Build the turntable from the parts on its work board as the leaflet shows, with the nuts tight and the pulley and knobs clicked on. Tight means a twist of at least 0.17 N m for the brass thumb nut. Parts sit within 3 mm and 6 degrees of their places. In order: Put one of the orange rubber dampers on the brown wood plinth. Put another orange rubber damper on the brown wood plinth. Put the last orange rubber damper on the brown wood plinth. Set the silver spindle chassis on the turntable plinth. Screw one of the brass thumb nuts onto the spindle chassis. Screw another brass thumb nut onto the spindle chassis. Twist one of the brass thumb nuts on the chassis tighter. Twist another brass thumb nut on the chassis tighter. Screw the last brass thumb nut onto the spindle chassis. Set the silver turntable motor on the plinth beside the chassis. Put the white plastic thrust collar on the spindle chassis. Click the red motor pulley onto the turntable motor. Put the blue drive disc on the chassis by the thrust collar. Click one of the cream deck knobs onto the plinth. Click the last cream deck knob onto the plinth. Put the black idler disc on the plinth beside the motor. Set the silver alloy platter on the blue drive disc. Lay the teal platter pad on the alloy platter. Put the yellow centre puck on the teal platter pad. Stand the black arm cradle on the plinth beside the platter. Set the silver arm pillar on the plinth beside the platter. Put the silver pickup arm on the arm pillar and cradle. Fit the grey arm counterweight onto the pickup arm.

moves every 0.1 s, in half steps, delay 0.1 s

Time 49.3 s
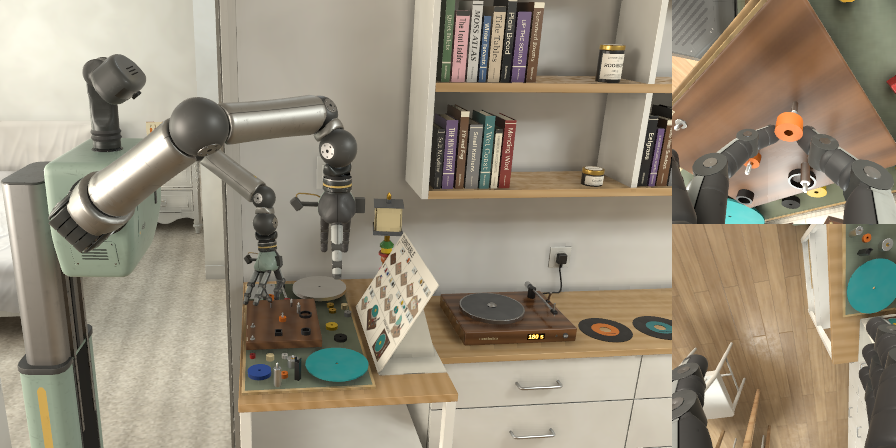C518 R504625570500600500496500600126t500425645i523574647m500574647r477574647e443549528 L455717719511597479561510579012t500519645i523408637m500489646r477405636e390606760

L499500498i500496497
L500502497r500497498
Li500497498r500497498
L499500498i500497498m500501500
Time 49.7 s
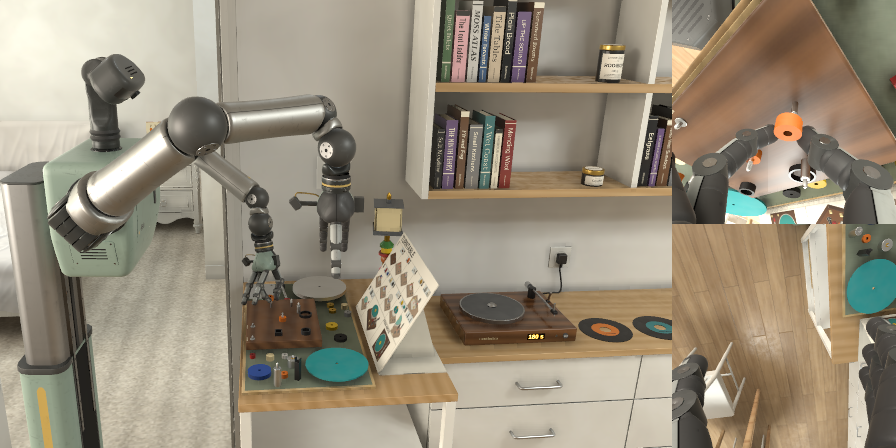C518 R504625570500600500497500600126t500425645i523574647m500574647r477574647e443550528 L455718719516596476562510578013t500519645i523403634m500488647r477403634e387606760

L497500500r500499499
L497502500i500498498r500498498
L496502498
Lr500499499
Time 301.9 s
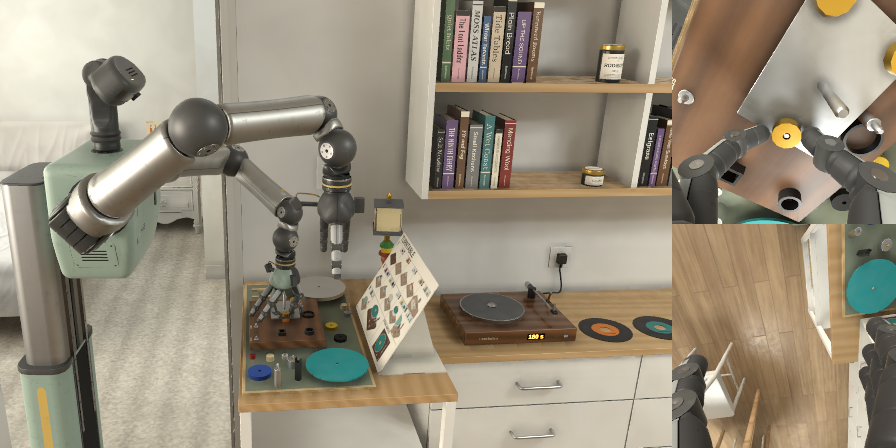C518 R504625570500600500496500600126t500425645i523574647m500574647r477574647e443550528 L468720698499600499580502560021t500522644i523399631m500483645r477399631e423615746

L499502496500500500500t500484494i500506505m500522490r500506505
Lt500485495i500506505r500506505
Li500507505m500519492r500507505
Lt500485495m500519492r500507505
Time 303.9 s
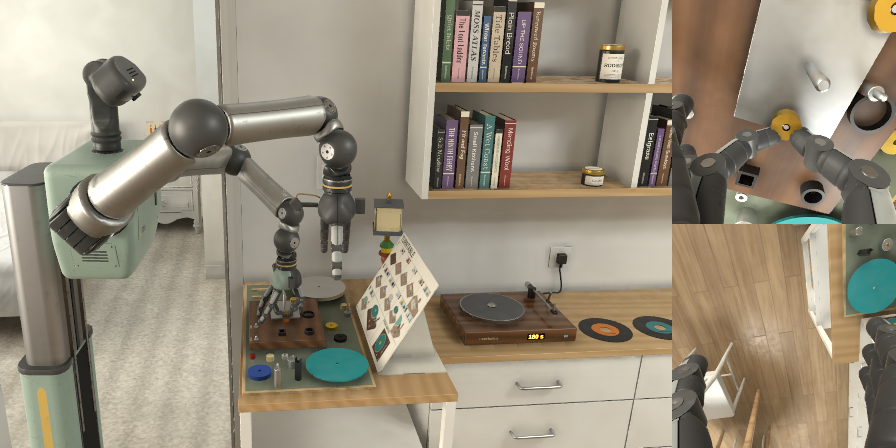C518 R504625570500600500497500600126t500425645i523574647m500574647r477574647e443550528 L469720696499600499592501539005t500514643i523422645m500490644r477416643e425614745

Lt500493498i500497499m500510496
Lt500498499i500495498m500503499
Lt500501500i500493497m500498500r500495497
Lt500502500i500493496m500497500r500493496
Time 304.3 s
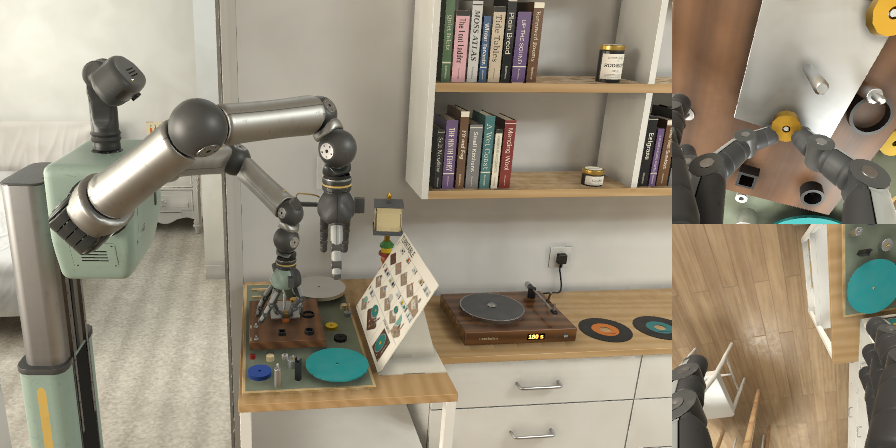C518 R504625570500600500496500600126t500425645i523574647m500574647r477574647e443550528 L468720697499600499592501539009t500516644i523419644m500489645r477416643e424614745

Lt500503500i500492495m500496501
Lt500504500i500492495m500495501r500493495
Lt500506501i500490493m500493501
Lt500506501i500490493r500490492
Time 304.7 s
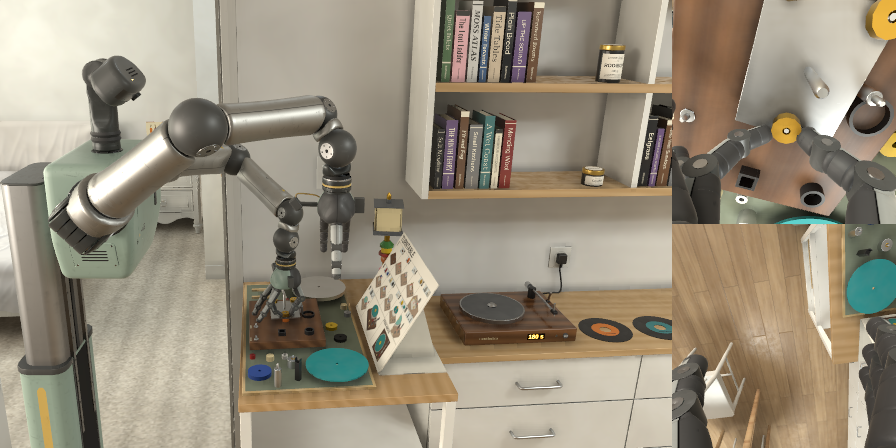C518 R504625570500600500496500600126t500425645i523574647m500574647r477574647e443550528 L468720697499600499592501539020t500520644i523409638m500483646r477410640e424614745

Li500491493r500492494
Lt500503501i500494495m500497500
Li500496497
Lr500496496
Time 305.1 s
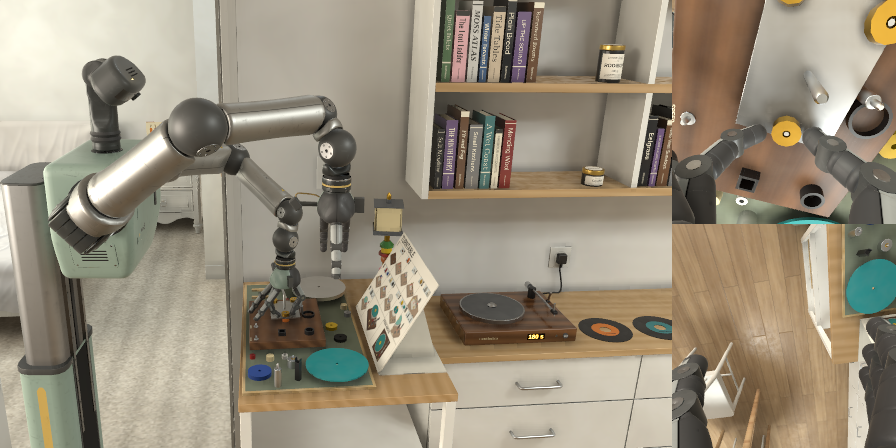C518 R504625570500600500496500600126t500425645i523574647m500574647r477574647e443550528 L468720698499600500592501539030t500525644i523400631m500477646r477403634e424613746

Lt500500501i500499499r500496496
hold
Lm500500501r500498498
L497502500t500503500i500497497m500497500
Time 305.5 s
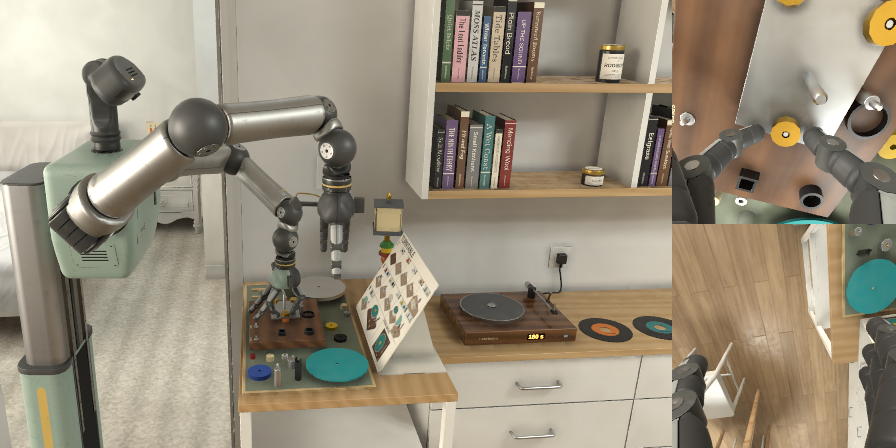C518 R504625570500600500496500600126t500425645i523574647m500574647r477574647e443550528 L468720698499600500592501539031t500525645i523400632m500476646r477403634e424613746

L500486490t500504500m500496500
L504470473i500496496m500497500r500496497
L515470439498498501500
L518486407i500496496r500495496
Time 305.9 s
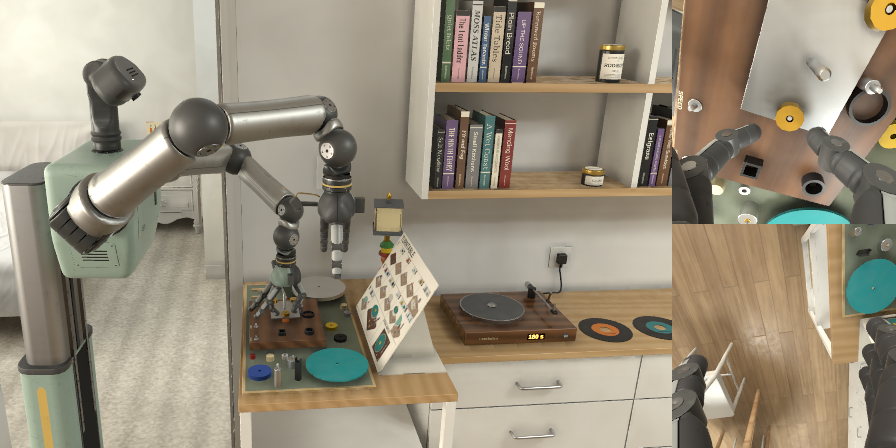C518 R504625570500600500496500600126t500425645i523574647m500574647r477574647e443550528 L469716694498600499592502539037t500528645i523400632m500473646r477404635e425613745

L517494387500496500500i500496496r500496496
L516496382501496502500r500496496
L521496379498496501500e577508408
L522500383r500497498e573492403
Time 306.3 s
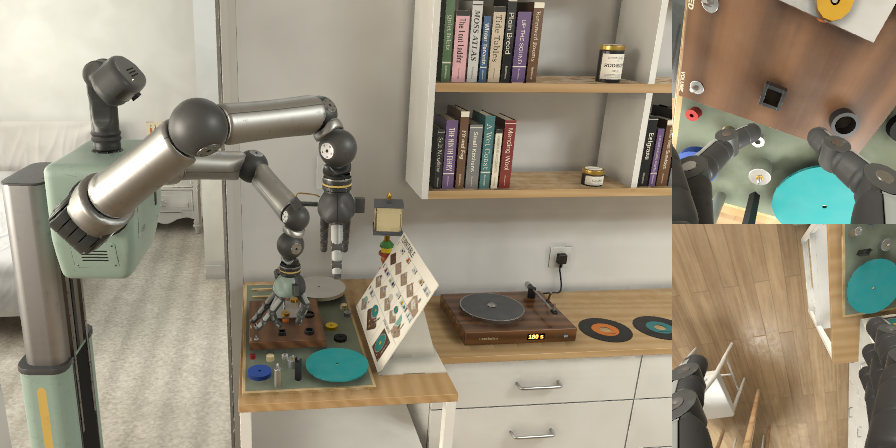C518 R504625570500600500497500600126t500425645i523574647m500574647r477574647e443550528 L473715670497600499591503541038t500529645i523401632m500473646r477401633e439615732

L518498398500498500500e562490407
L511500412500498500500r500496496e546498420
L506508437r500498498e524514447
L503518465e514518463
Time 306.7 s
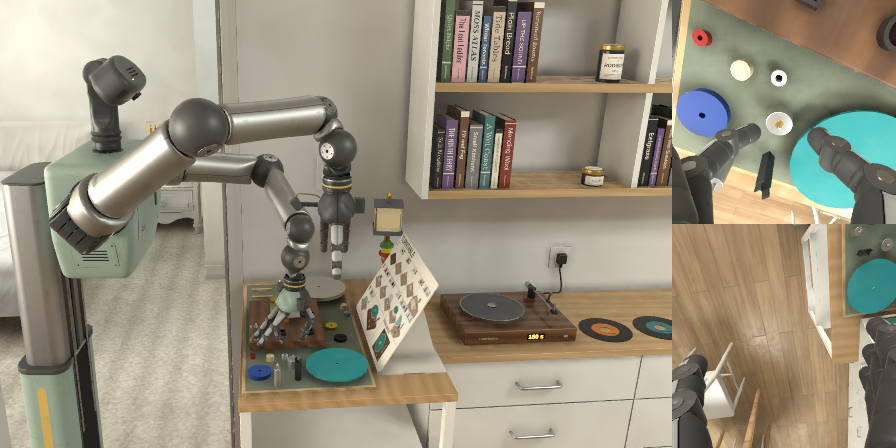C518 R504625570500600500496500600126t500425645i523574647m500574647r477574647e443550528 L477716649497600499590503543038t500529645i523401632m500473646r477398630e452614713

L500514487
L498504497
hold
hold
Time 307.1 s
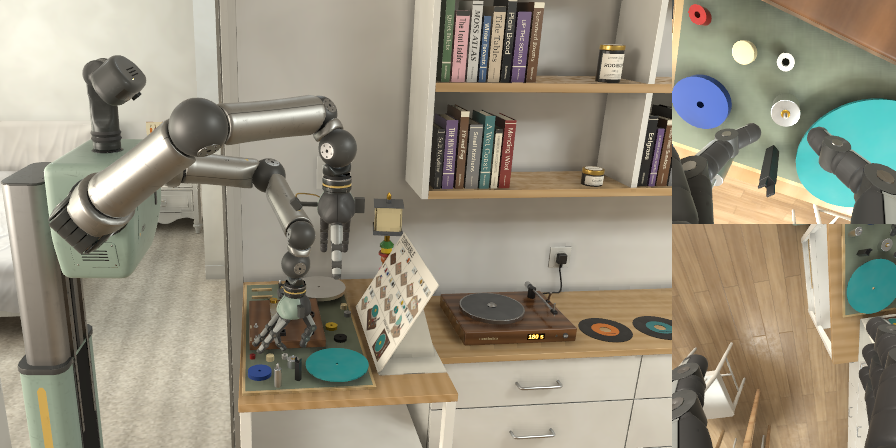C518 R504625570500600500496500600126t500425645i523574647m500574647r477574647e443550528 L477718646497600499590503543038t500529645i523401632m500473646r477398629e454616708

hold
hold
L497498502
L498498504
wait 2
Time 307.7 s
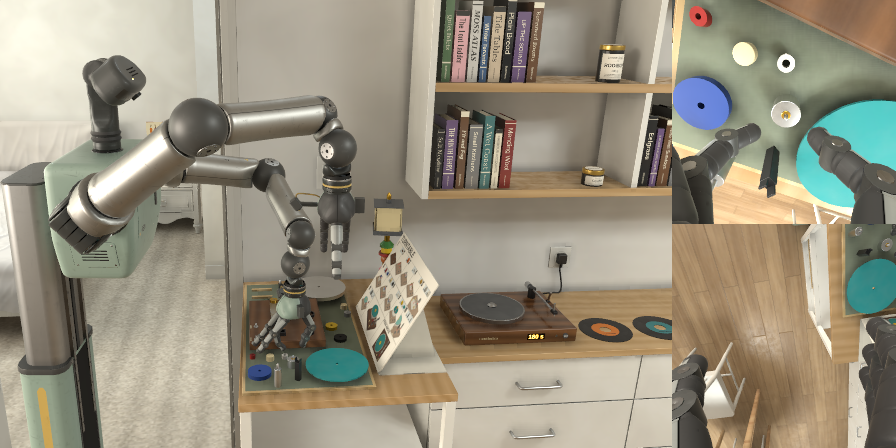C518 R504625570500600500496500600126t500425645i523574647m500574647r477574647e443550528 L477718646497600499590503543038t500529645i523401632m500473646r477398629e454616709

hold
L496518498
L495536497
L496542498
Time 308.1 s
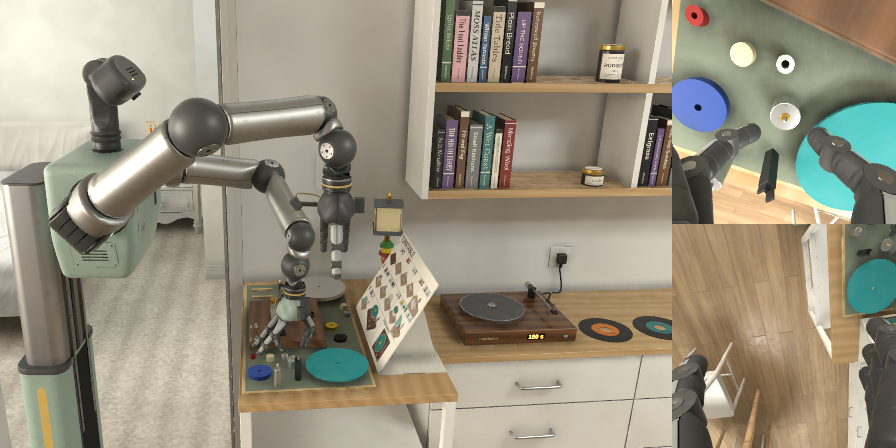C518 R504625570500600500496500600126t500425645i523574647m500574647r477574647e443550528 L477721646497600499590504543038t500529645i523401632m500473646r477398629e454617709

L499536498
L499528498
L499518498
L498510501
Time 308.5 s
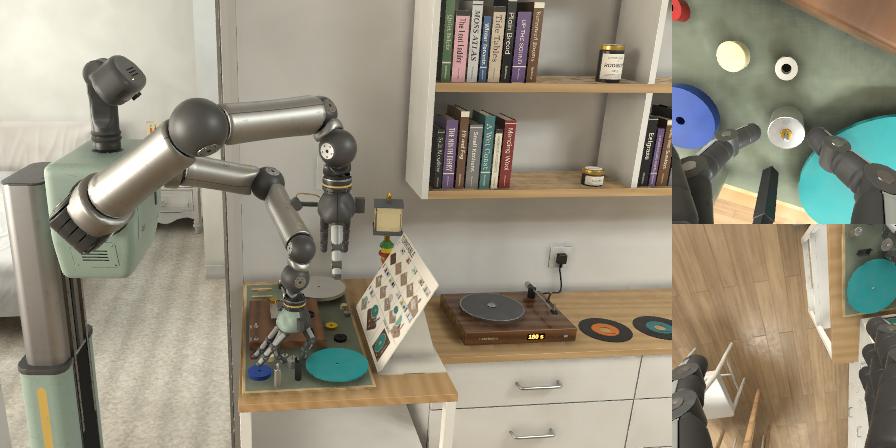C518 R504625570500600500496500600126t500425645i523574647m500574647r477574647e443550528 L477728645497600499590504543038t500529645i523401632m500473646r477398629e454622707

L498506501
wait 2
Lt500499500i500497497m500501500
Lt500496500m500505500
hold
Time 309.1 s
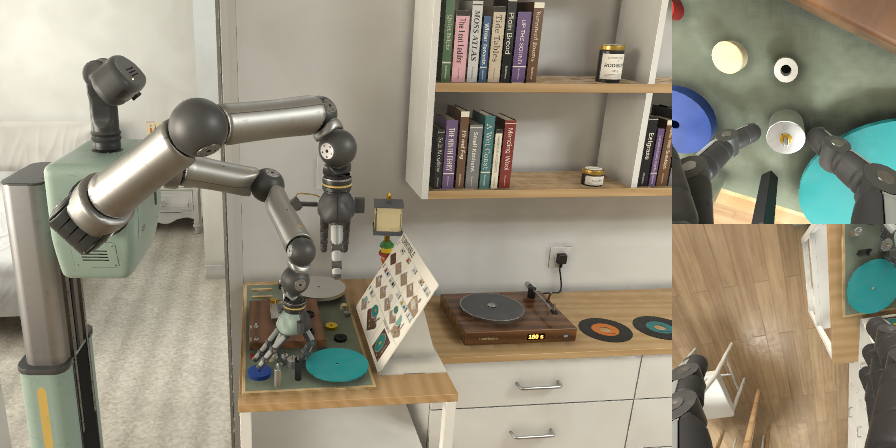C518 R504625570500600500496500600126t500425645i523574647m500574647r477574647e443550528 L477730645497600499590503543038t500529645i523401632m500473646r477398629e453623706

Lt500496500m500505500
Lt500496500m500504500
Lt500499500m500501500
Lt500497499i500497498m500506498r500502502
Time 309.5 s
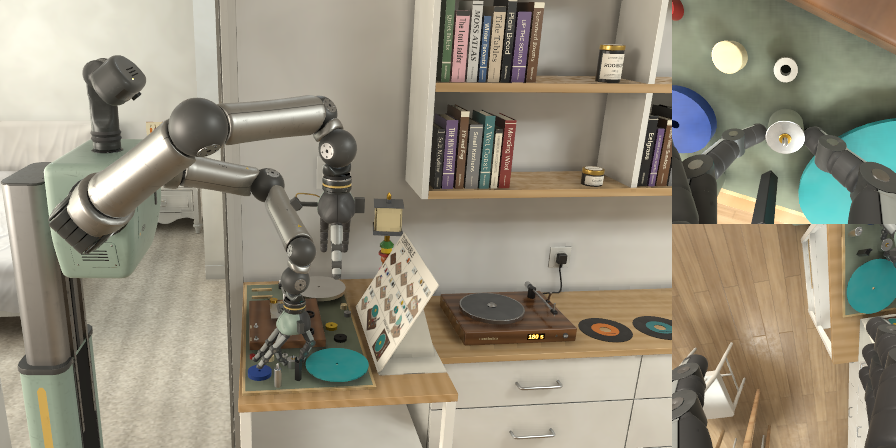C518 R504625570500600500496500600126t500425645i523574647m500574647r477574647e443550528 L477730646497600499590503543029t500525645i523401633m500478647r477398629e453623706

Lt500494498i500501500m500511496r500506505
Lt500492498i500504503m500512496
Lt500491498i500506505m500512497r500506505
Li500506505r500506505
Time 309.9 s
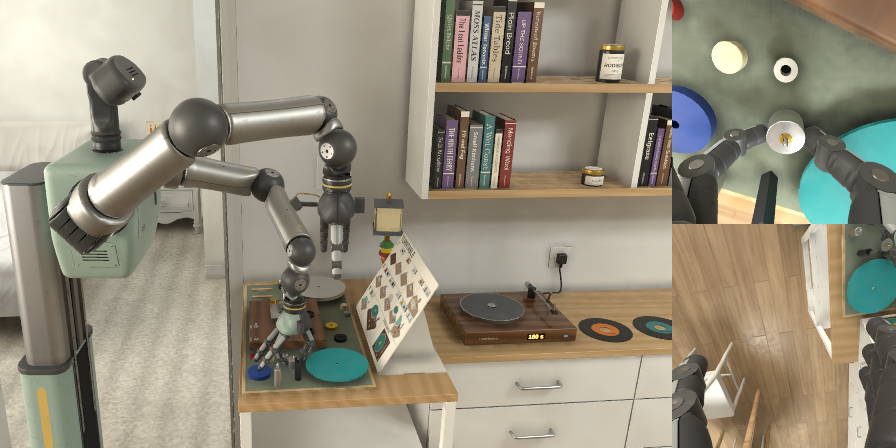C518 R504625570500600500496500600126t500425645i523574647m500574647r477574647e443550528 L477730646497600499590503543027t500525645i523403634m500480646r477403634e453623706

Li500507505r500507505
Lm500512496r500507505
L498494501
L498474504i500504503r500505503
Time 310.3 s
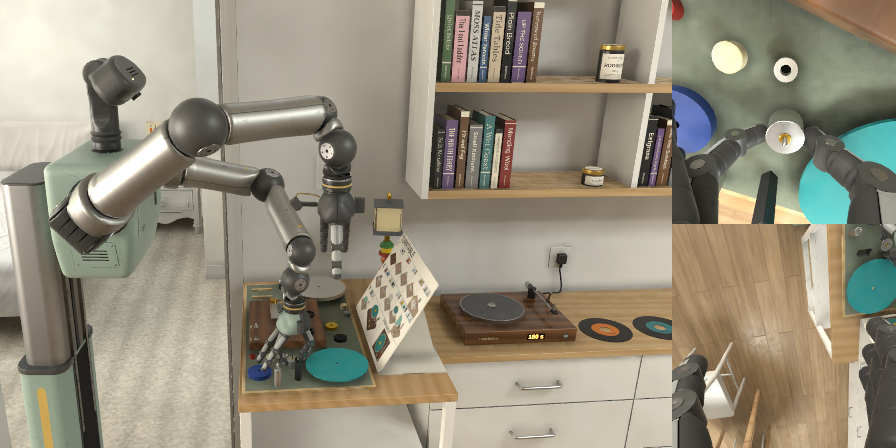C518 R504625570500600500496500600126t500425645i523574647m500574647r477574647e443550528 L477729646497600499590503543026t500524645i523411640m500480646r477410639e453623706

L499452511500498500500i500505503
L503432536500494500500i500503502
L507426566498488501500i500500499r500503502
L508448596498476501500i500500499r500503502
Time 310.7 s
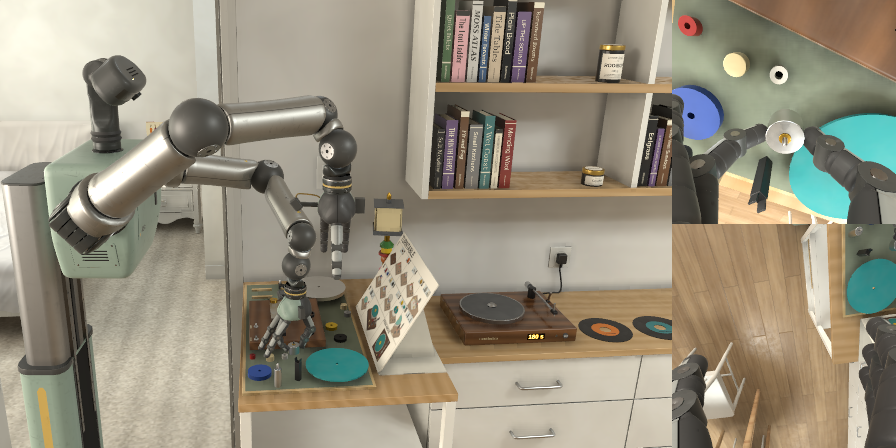C518 R504625570500600500496500600126t500425645i523574647m500574647r477574647e443550528 L478718651497600498589503546026t500524645i523415642m500480646r477414642e453618711

L509478613500466500500i500501501e456478576
L512498618500462500500i500505503r500501500
L513502615500460500500
L512502614501460502500i500500499
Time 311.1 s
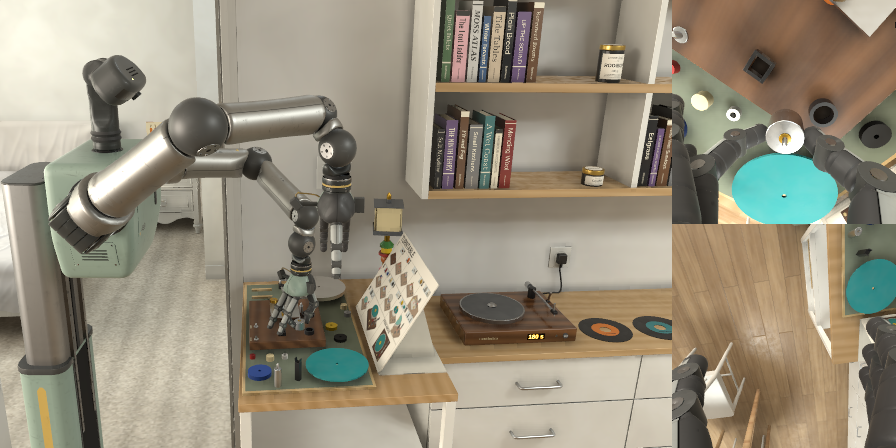C518 R504625570500600500496500600126t500425645i523574647m500574647r477574647e443550528 L480714675497600497575504567026t500524645i523417643m500480646r477417643e443612728

L512498614501462502500i500499499r500502501
L511498607502466499500i500501500r500504502
L510500592502472499500i500504502
L508498571500484500500e483490517
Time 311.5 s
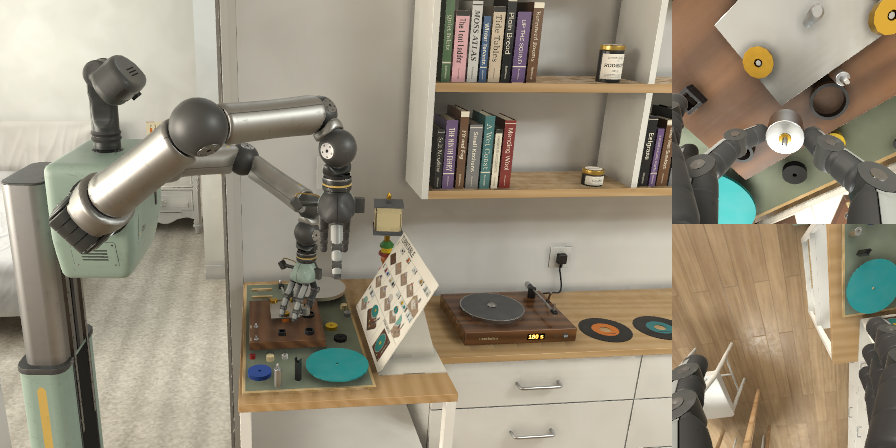C518 R504625570500600500497500600126t500425645i523574647m500574647r477574647e443550528 L483715699498600497554504584026t500524645i523418643m500480646r477419644e432612740

L506496546500494500500
L503496523502498499500
hold
hold
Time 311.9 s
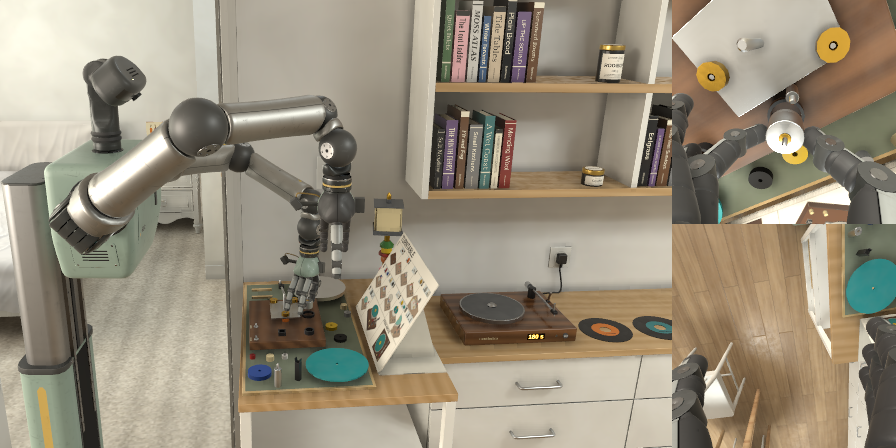C518 R504625570500600500497500600126t500425645i523574647m500574647r477574647e443550528 L484715708498600497549504587026t500524645i523421645m500480646r477420645e428610743

hold
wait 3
L498496497
hold
hold
